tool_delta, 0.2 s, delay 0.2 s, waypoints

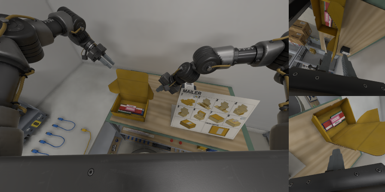R 86 458 375, -51 83 23, -71 -55 43, 0. L -207 373 507, 68 70 -22, 21 11 97, 30. Base. Head -1 54. Camera 717, 0 81 58, 100 0 0

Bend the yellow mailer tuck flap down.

R500500500 L499498512500500500503 B500500500
